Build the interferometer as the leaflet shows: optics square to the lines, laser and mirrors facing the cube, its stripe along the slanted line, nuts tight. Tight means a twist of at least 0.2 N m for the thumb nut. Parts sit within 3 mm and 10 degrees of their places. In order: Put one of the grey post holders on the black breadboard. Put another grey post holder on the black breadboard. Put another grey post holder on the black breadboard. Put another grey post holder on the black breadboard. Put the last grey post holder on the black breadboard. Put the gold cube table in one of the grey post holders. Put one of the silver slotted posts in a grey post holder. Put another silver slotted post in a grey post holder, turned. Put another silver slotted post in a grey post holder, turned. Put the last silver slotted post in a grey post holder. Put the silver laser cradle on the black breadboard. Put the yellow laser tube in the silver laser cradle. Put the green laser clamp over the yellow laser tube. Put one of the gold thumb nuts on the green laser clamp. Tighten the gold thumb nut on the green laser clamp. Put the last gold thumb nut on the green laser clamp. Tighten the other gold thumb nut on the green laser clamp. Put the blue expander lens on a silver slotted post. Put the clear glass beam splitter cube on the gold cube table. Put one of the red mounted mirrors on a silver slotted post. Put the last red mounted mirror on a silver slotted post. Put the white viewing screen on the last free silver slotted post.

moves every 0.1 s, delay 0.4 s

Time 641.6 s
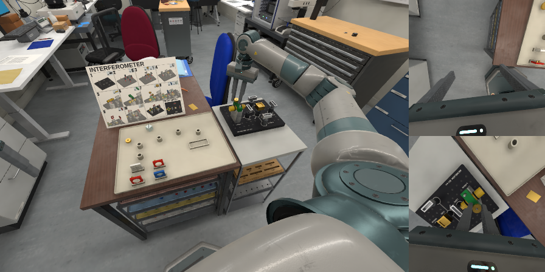C548 R540620416498600502422498562025e598572355 L364604296500600500587500550128e339557217

R500498499499550500500
R500498499499544501500
R500498499499529501500
hold
hold
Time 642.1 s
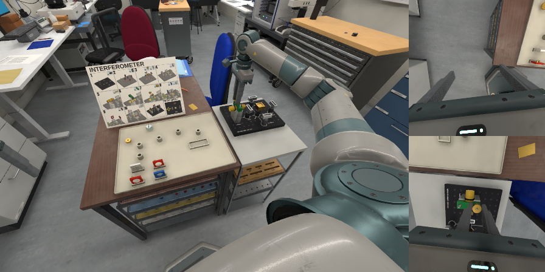C548 R540620415499600502492498600025e597575355 L364604296500600500587500550128e339557217

hold
hold
R500499499500500500514
hold
hold
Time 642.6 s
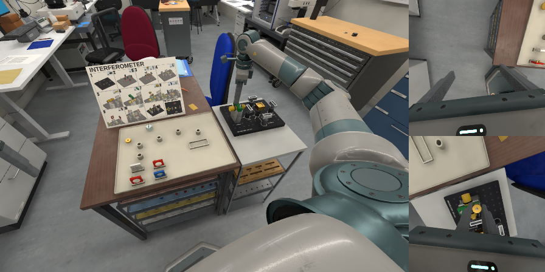C548 R540620415499600501518499598025e597575355 L364604296500600500587500550128e339557217

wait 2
R500499499500492500500
R500499499501473500500
R500499499501454500500
R501499498501442500500
R501498498501439500500
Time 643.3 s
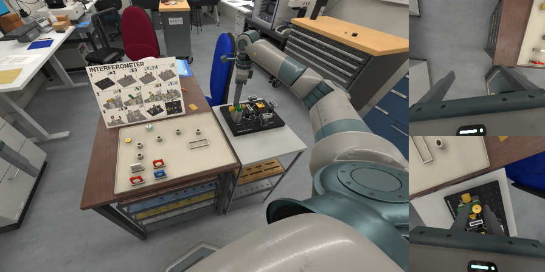C548 R540620415499600501518499598039e597575355 L364604296500600500587500550128e339557217

R500498499501438500500
R500498499501437500500
R500499499501437500500
R500499499501437500500
R500499499502438500500
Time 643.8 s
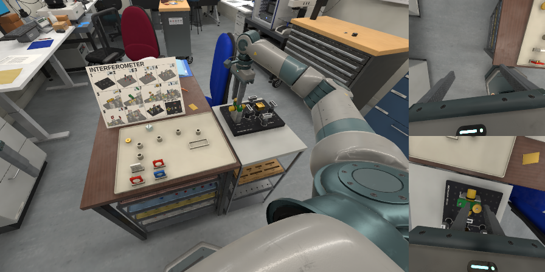C548 R540620415499600501457499590039e598574355 L364604296500600500587500550128e339557217

R500498499502438500500
R500499499501437500500
R500499499501437500500
R500499499501437500500
R500499499501437500500
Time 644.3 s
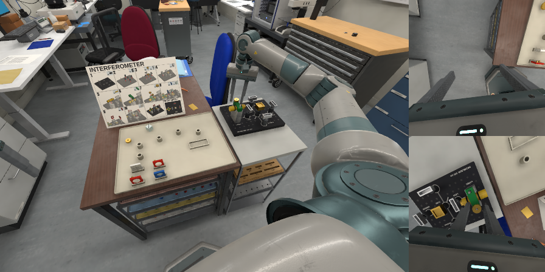C548 R540620416498600501402498519039e598572355 L364604296500600500587500550128e339557217

R500498499501437500500
R500498499501438500500
R500499499501449500500
R500499499501469500500
hold
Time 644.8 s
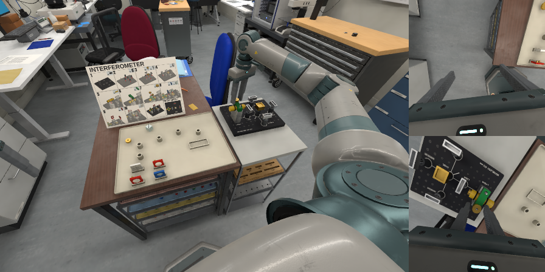C548 R540620416498600500426498432039e599570355 L364604296500600500587500550128e339557217

R500499499500496500500
hold
hold
hold
R500498499500500500496
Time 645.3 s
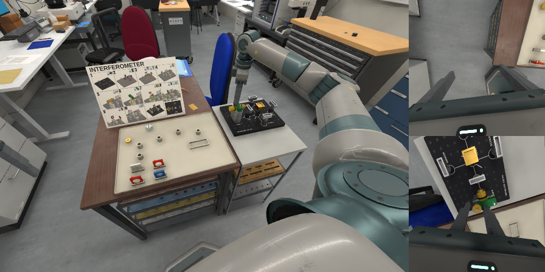C548 R540620416498600500482500402039e599569355 L364604296500600500587500550128e339557217

hold
R500499499500500500496
hold
R500499498500500500496
hold
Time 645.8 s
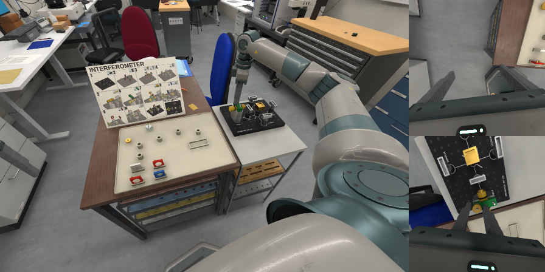C548 R540620416498600500483499402035e599569355 L364604296500600500587500550128e339557217

R500499499500500500496
R500499499
R500499499500500500496
hold
hold
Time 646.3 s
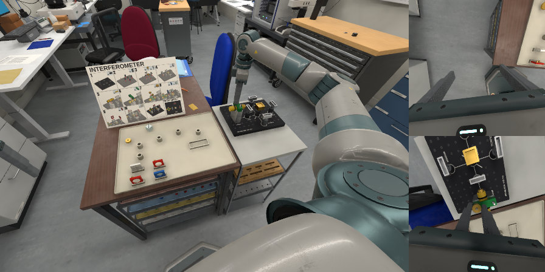C548 R540620416498600500483499402025e599569355 L364604296500600500587500550128e339557217

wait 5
R500499499500509500500
R500499499500525500500
R500499499500540500500
R500499499500548500500
R500499499499550500500
R500499499499550500500
R500499499499550500500
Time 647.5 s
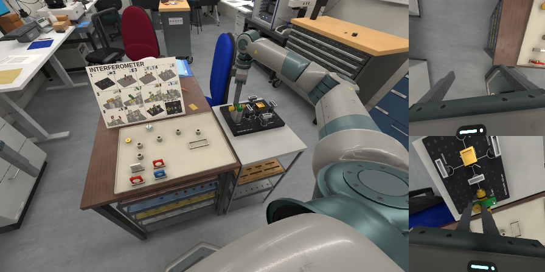C548 R540620416498600500473499404025e599569355 L364604296500600500587500550128e339557217

R500499499499550501500
R500499499499550501500
R500499499500550501500
R500499499500550500500
R500499499500550500500
